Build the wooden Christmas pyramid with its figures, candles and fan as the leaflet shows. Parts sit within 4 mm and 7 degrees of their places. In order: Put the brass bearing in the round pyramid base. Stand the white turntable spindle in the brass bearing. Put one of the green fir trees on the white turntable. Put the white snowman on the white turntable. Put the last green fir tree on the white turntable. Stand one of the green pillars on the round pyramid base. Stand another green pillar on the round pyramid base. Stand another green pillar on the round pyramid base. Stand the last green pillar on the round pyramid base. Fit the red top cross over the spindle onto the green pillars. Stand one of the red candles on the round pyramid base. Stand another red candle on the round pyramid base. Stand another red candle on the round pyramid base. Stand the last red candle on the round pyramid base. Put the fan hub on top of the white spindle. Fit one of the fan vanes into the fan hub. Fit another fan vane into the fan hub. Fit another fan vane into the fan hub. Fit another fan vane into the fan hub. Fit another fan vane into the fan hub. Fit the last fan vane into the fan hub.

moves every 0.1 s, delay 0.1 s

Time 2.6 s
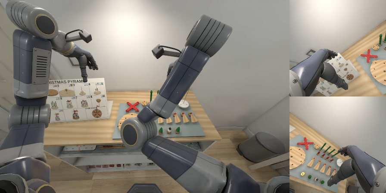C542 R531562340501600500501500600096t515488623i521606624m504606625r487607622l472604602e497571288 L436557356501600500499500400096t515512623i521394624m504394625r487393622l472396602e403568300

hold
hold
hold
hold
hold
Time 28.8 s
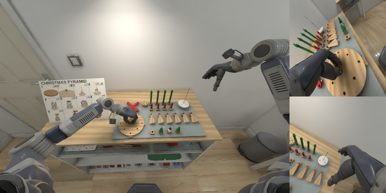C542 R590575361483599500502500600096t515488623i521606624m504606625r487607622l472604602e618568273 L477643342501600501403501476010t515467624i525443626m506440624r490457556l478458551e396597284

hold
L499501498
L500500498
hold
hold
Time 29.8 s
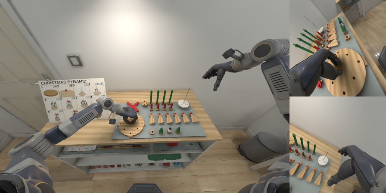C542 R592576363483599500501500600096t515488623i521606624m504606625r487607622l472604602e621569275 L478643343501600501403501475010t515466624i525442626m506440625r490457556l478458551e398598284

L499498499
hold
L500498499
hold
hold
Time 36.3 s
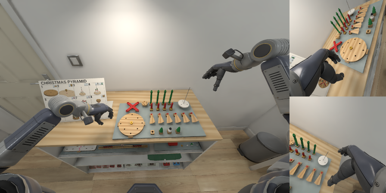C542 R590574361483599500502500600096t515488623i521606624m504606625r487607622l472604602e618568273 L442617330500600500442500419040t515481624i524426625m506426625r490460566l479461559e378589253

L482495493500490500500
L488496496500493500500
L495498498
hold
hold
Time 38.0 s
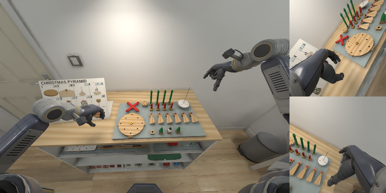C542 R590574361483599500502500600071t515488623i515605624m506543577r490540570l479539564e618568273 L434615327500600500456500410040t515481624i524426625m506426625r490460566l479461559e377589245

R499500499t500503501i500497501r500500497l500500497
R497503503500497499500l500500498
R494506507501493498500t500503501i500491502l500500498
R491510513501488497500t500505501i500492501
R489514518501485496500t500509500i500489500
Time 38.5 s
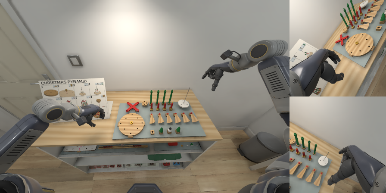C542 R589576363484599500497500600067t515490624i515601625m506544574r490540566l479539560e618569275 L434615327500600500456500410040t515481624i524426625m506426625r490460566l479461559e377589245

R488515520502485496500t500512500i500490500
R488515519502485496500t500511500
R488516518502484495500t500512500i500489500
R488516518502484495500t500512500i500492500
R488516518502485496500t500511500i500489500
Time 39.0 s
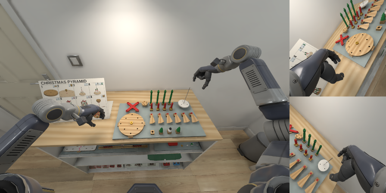C542 R583585374493600499467499594044t515506625i515586626m506544574r490540566l478539560e611571284 L434615327500600500456500410040t515481624i524426625m506426625r490460566l479461559e377589245

R488515517502486496500t500510500i500488500
R490513513501488496500t500509500i500489500
R493509509501491497500t500509500i500494500e491496510
R497504504t500501499i500496499
Rt501511497i502485496m500500498r500501498l501501498
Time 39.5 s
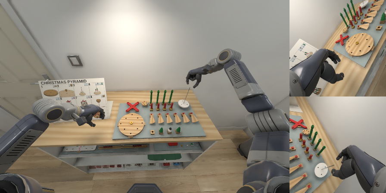C542 R579594385501600500444501583019t515523625i515570626m506544574r490540566l478539560e606572294 L436616328500600500457500410040t515481624i524426625m506426625r490460566l479461559e379590245

R500499498t500501500i500498500m500500501r500501500l501500500
Rt501510498i501492498m500500499r500500499l500500499
Rt499498502i498507502m500500501r500500501l500500501
R501502499t499498501
R501504499m500500501
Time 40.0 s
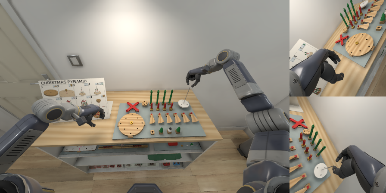C542 R577593383500600500444500583008t516530623i516562624m506544573r490540565l479539559e604571292 L434615327500600500456500410040t515481624i524426625m506426625r490460566l479461559e377589245

R502506498
R502509498i500501500
R502510498
R501509499
R500510499
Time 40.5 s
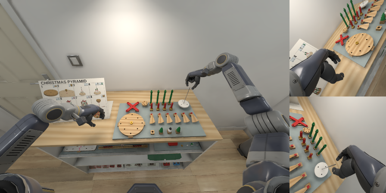C542 R578598383500600500444500583015t515525624i515568625m506544574r490540566l479539560e604574291 L434615327500600500456500410040t515481624i524426625m506426625r490460566l479461559e377589245

R500510498
R501507498
R501505498
hold
R500500499
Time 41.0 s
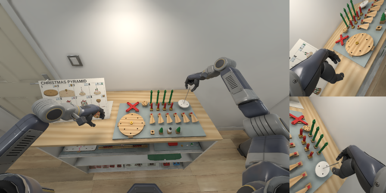C542 R578602383500600500444500583015t515525624i515568625m506544574r490540566l479539560e605577291 L434615327500600500456500410040t515481624i524426625m506426625r490460566l479461559e377589245

hold
hold
Rt500505500i500495500
hold
Rt500505500i500494500
Rt500505500i501494500
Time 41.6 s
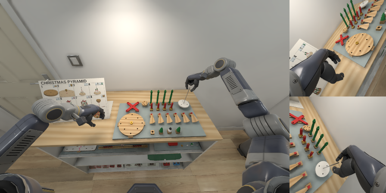C542 R578602383500600500444500583009t515529624i515564626m506544574r490540566l479539560e605577291 L434615327500600500456500410040t515481624i524426625m506426625r490460566l479461559e377589245

Rt500504500i501494500
Rt500504500i501494500
Rt500505500i500494500
Rt500505500i501494500
Rt500505500i501495500
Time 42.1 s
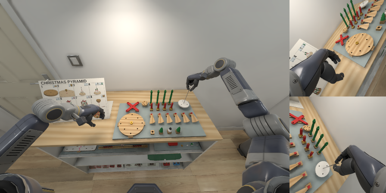C542 R578602383500600500444500583000t515536625i516555626m506544574r490540566l479539560e605577291 L434615327500600500456500410040t515481624i524426625m506426625r490460566l479461559e377589245

Rt500505500
Rt500504498i500494498
Rt501508497i501490497m500500497r500500498l500500498
Rt501510496i502488496r500500497
Ri502489496m500500497l501500497
Rt501511496i502489496m500500497r500500497
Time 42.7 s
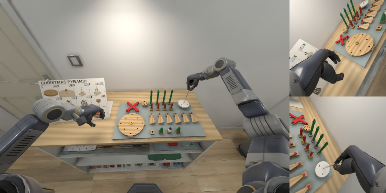C542 R578602383500600500444500583000t515538624i517552626m506544571r490540564l479539558e605577291 L434615327500600500456500410040t515481624i524426625m506426625r490460566l479461559e377589245

Rm500500497r500500497l501501497
Rm500500497
Rt502511497m500500497r500500497l500500498
Rt502508498i500493497m500500497l500500498
Rt503505499i500495499r500501498
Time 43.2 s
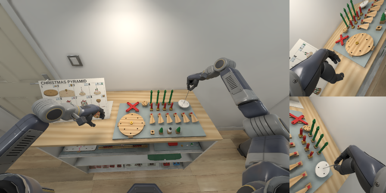C542 R578602383500600500444500583000t514538624i517551626m506544567r490540560l479540555e605577291 L434615327500600500456500410040t515481624i524426625m506426625r490460566l479461559e377589245

Rl500501499
Rm500500501r499501500
Rt500505498i501495498r499501501l500500501
Ri501495498
Rt500505498i501494498
Rt500504499i500496499
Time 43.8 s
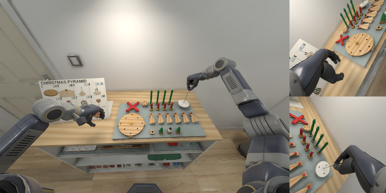C542 R578602383500600500444500583000t516540624i517550625m506544567r490542559l478540554e605577291 L434615327500600500456500410040t515481624i524426625m506426625r490460566l479461559e377589245

Rt500499500i500502500m500500503r500500502l500500502
Rt500494500i499510500m500500506r500499505l501498503
R500499499t500492500i498515501m500500506r500500504l501498503
Ri498510501m500500505r500500502l501499504
Ri499504500m500500502r500500502l500500502
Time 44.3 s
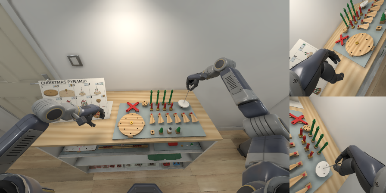C542 R578602383500600500444500583001t516535624i516558625m506544572r490541563l479539557e605577291 L434615327500600500456500410040t515481624i524426625m506426625r490460566l479461559e377589245

Rm500500501
Rl500500501
Rt500492501i500509500r500499501
R500498498t500485500i500516500
hold
hold
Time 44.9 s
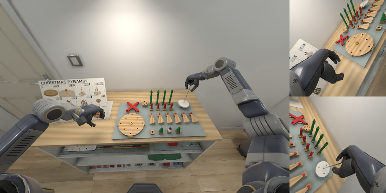C542 R578602383500600500444500583016t515525624i515569625m506544574r490540566l479539560e605577291 L434615327500600500456500410040t515481624i524426625m506426625r490460566l479461559e377589245

hold
hold
R501496499t500493500i500507500
R501489499t500491500i500508500
R500484499500499500500
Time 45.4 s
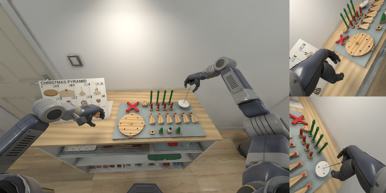C542 R579600383500600500444500583036t515512624i515582625m506544574r490540566l479539560e605575291 L434615327500600500456500410040t515481624i524426625m506426625r490460566l479461559e377589245

R500482498t500490500i500510500
R500483498499502503500t500495500i500505500
R501488499497505506500t500490500i500509500
R502493500496507509500t500496500i500504500
R503496500496509511500t500493500i500507500
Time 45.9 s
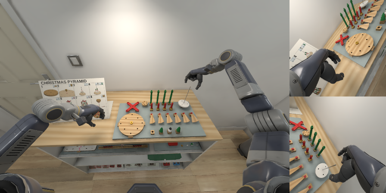C542 R579593383494600497448499585053t515501624i515593625m506544574r490540566l479539560e604572292 L434615327500600500456500410040t515481624i524426625m506426625r490460566l479461559e377589245

R503497499496511512500t500495500i500505500e501500499
R503497499495511512500t500494500i500505500
R503498499495510512500t500495500i500505499
R502499499495510512500t500496500
R502497499495511512500t500496499i500504499
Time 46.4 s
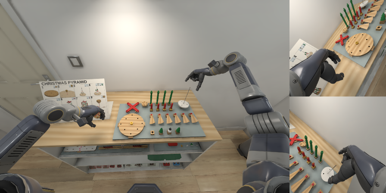C541 R581592384470595492466497594065t515492624i515601625m506544574r490540566l479539560e605573292 L436616327500600500456500410040t515481624i524426625m506426625r490460566l479461559e378589245

R503497499495511512500
R503497499496509510500t500497499i500502499
R502498498497507508500
R501499498498504505500
hold
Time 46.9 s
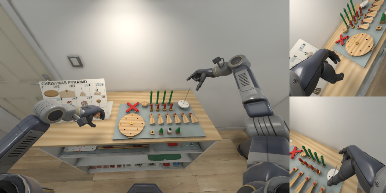C541 R581590383451587491483500599070t515488623i515602625m506544574r490540566l479539560e606576291 L436615327500600500456500410040t515481624i524426625m506426625r490460566l479461559e378588245

hold
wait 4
Ri502505498m500500506
Ri505505499m499504525
Ri507505499m499528545
Ri506504499m499552542
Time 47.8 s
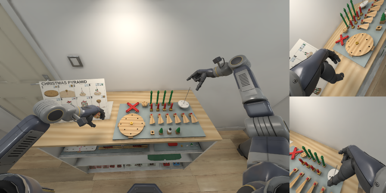C541 R581590383451587491483500599070t515487623i517602625m506543583r490540566l479539560e606576291 L436615327500600500456500410040t515481624i524426625m506426625r490460566l479461559e378588245

Rm501552524
Rm502534506
Ri501500500m501517500
hold
hold
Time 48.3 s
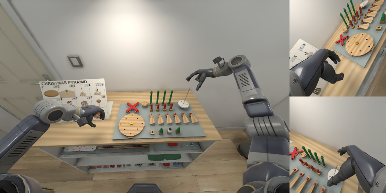C541 R581590383451587491483500599096t515487623i523605624m506602626r490540566l479539560e606576291 L436615327500600500456500410040t515481624i524426625m506426625r490460566l479461559e378588245

hold
Rm500501500
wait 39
R500505500500500501500
R500512501499499501500
R500519502498497501500
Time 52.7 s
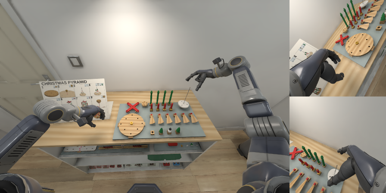C541 R581592384450586491483501599096t515488623i524604625m506606625r490540566l479539560e606576291 L436615327500600500456500410040t515481624i524426625m506426625r490460566l479461559e378588245

R501524504498496502500
R501527503498496502500
R500528500
R500527499
R500526498
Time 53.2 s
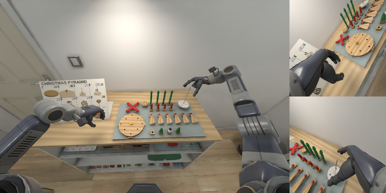C542 R580607386449584485477504597096t515488623i524604625m506606625r490540566l479539560e600580295 L434616328500600500456500410040t515481624i524426625m506426625r490460566l479461559e377589246

R499525498500500500500
R499525498
R499526497e498509498
R499527497
R499526497
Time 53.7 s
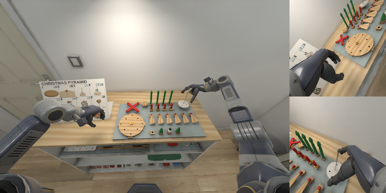C541 R581623385449584485477504597096t515488623i524604625m506606625r490540566l479539560e600588292 L436616327500600500456500410040t515481624i524426625m506426625r490460566l479461559e379588245

R498526497
R499521498
R499515498
R499512498
R499510498
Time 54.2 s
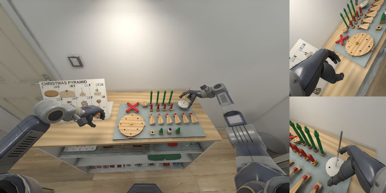C541 R580634384448584485477504597096t515488623i524604625m506606625r490540566l479539560e598592291 L436616327500600500456500410040t515481624i524426625m506426625r490460566l479461559e378589245

R500509498
R500509498
R500507498
R500505499
hold
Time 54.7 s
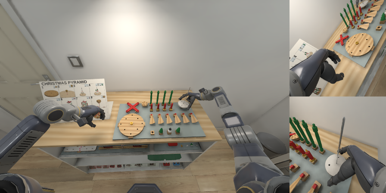C541 R581639384449584485477504597096t515488623i524604625m506606625r490540566l479539560e597594291 L436616327500600500456500410040t515481624i524426625m506426625r490460566l479461559e378589245

hold
hold
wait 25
Rt500507502i500497501m500497500
Rt500510502i500495501m500495500
Rt500509501
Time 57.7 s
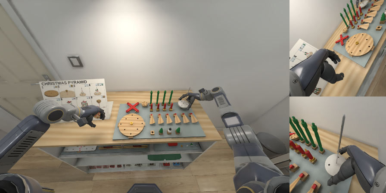C541 R581639384449584485478504597094t515493624i524601626m506604625r490540566l479539560e596594292 L436616327500600500456500410040t515481624i524426625m506426625r490460566l479461559e378589245

Rt500505500i500498500m500495500
Rt500503500i500502499m500495500
Rt500504500i500504498m500495500
Rt500505500i500508498m500495500
Rt499500500m500495500
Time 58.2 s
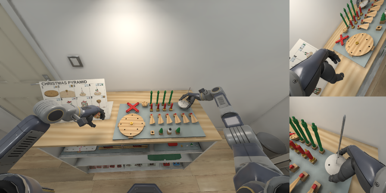C541 R581639384449584485478504597082t515499624i523596627m506597625r490540566l479539560e596594292 L436616327500600500456500410040t515481624i524426625m506426625r490460566l479461559e379589245

Rm500495500
Rt500502500m501500500
Rt500509501i500498501m500498500r500500499l500501499
Rt501515501i500495502m500495500r500500497l501500497
Rt501522500i500491502m500489499
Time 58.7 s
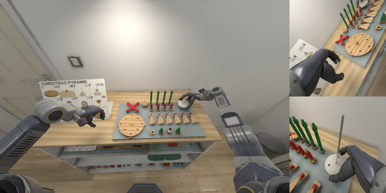C541 R581639384449584485478504597082t515501625i523602626m506594625r490540565l478539559e596594292 L436616327500600500456500410040t515481624i524426625m506426625r490460566l479461559e378589245

Rt501527499i500489503m500486499r500500497l501501497
Rm500485499r500500497l501500497
Rt500526498m500484499l501500498
Rr500500497l500500498
Rr500501497l500500498
Ri499494501l500500498
R499499499
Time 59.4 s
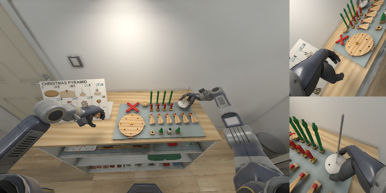C541 R581639384449584485477504597076t515504625i524595627m506594625r490540559l479539554e596594292 L436616327500600500456500410040t515481624i524426625m506426625r490460566l479461559e378589245

R499497499r500501498l500501499
R500496499
R500494499
R499492499r500501499l500501499
R500489499
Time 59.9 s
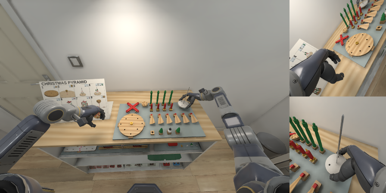C541 R580639383449584485478504597076t514504625i524595627m506595626r490541557l479540552e597594291 L436616327500600500456500410040t515481624i524426625m506426625r490460566l479461559e378589245

R500489499
R500491499
R500491500
R500490500
R500488499
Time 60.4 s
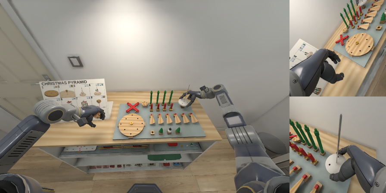C541 R580634384449584485478504597076t515505625i524596627m506595626r490542556l478541551e598593291 L436616327500600500456500410040t515481624i524426625m506426625r490460566l479461559e378589245

R500487498
R500488498
R500491498t502524498i498494501m500483498r499501499l500501500e503494501
hold
R499498499
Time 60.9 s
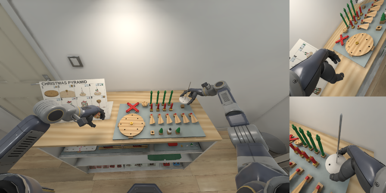C541 R580628384449584485478504597076t515505625i524596627m506595626r490543556l478542551e599591291 L436616327500600500456500410040t515481624i524426625m506426625r490460566l479461559e378589245

hold
hold
R497498492
R494496485
R491495477t499523498i499493501
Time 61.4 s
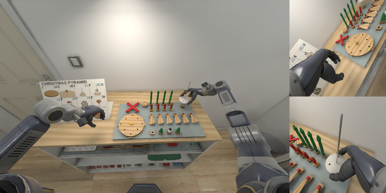C542 R578628384449584485477504597076t516505625i523596627m505595625r489543556l478542551e598592291 L434616328500600500456500410040t515481624i524426625m506426625r490460566l479461559e377589245

R488494471
R486494469
R486494470e508515476
R485494472
R484494474
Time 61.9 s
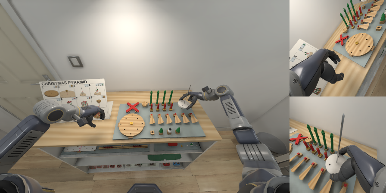C541 R573625368449585486478503597076t515505624i523596627m505595625r489543556l478542551e605602276 L436616327500600500456500410040t515481624i524426625m506426625r490460566l479461559e378589245

R482495477
R480497480
R477498483500500500500
R474498486501501500500
R472499490501502501500e495507495
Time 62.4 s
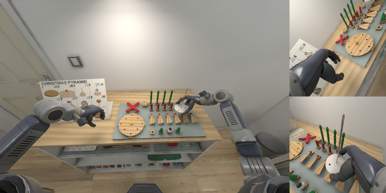C541 R562623357449585486478503598075t515505624i523596627m505595625r489543556l478542551e604608267 L436615327500600500456500410040t515481624i524426625m506426625r490460566l479461559e378588245

R471499493
R470499493500501500500
R468500493501502500500
R468500493501502500500
R468499493501502500500
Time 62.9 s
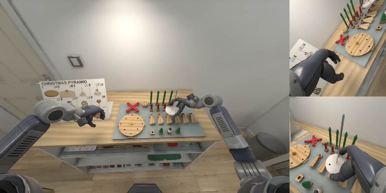C541 R546623353448585489481502598075t515505624i523596627m505595625r489543556l478542551e601613266 L436616327500600500456500410040t515481624i524426625m506426625r490460566l479461559e378589245

R469498493e494503505
R469499492501501500500
R469500493501502500500
R468501494501502501500
R468500494501502501500e491502509
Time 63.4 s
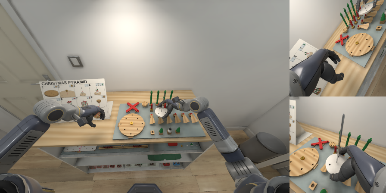C541 R526623349448585492485500599075t515505624i523596627m505595625r489543556l478542551e594616269 L436615327500600500456500410040t515481624i524426625m506426625r490460566l479461559e379588245

R468500494501502500500t499524498m502483498
R468499494
R468499494501502500500
R469499494
R469499494501502501500
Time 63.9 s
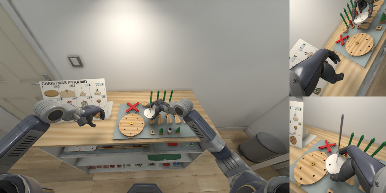C541 R508623347447585495489499599075t513505624i524596627m507595625r489543556l478542551e588617276 L436615327500600500456500410040t515481624i524426625m506426625r490460566l479461559e379588245

R469499494e486498514
R470499493501501500500t501523499m500482499
R474501494501502500500
R478504494
R483506495
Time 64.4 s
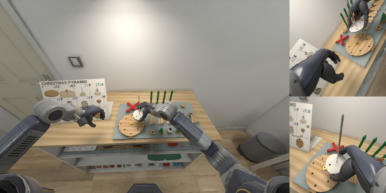C541 R492623344447585497491498600076t513505624i524596627m506595625r489543556l478542551e581617281 L436616327500600500456500410040t515481624i524426625m506426625r490460566l479461559e379588245

R487506496t502524498
R488506496
R489507496
R489508495e495500502
R489508496
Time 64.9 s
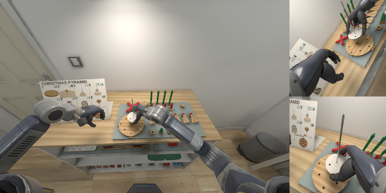C541 R484627343447585498492498600075t514505624i524596627m506595625r489543556l478542551e576618282 L436616327500600500456500410040t515481624i524426625m506426625r490460566l479461559e379588245

R491507497
R495505497
R498502497
hold
Rt502523499
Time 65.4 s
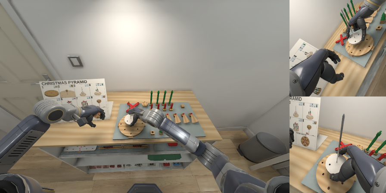C541 R479631341447585498492498600075t514505624i524596627m506595625r489543556l478542551e574619283 L436616327500600500456500410040t515481624i524426625m506426625r490460566l479461559e379589245

hold
hold
hold
R502499500
hold
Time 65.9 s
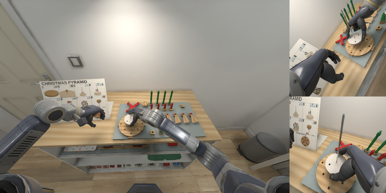C541 R479631341447585498492498600076t516505625i524596627m506595625r489543556l478542551e574619283 L436616327500600500456500410040t515481624i524426625m506426625r490460566l479461559e379589245

hold
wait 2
R501501499500501499500
R501502499
R501503500500501499500
R501503500500501499500
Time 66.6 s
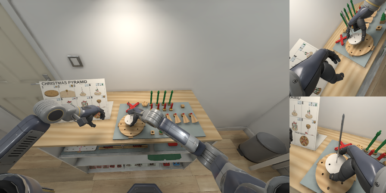C541 R480632342448585498493498600076t516505625i523596627m506595625r489543556l478542551e574619283 L436616327500600500456500410040t515481624i524426625m506426625r490460566l479461559e379589245

R501503499500501499500
R501503499
R501503499500501500500
R501503499t500524498
R500503499
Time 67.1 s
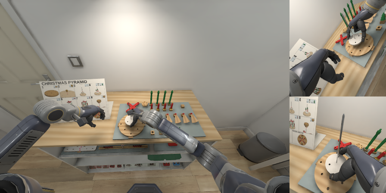C541 R480634342449586499495498600076t516505625i523596627m506595625r489543556l478542551e573619282 L436616327500600500456500410040t515481624i524426625m506426625r490460566l479461559e379589245

R500503499
R501503499
R501502499
R501502499
R501502499
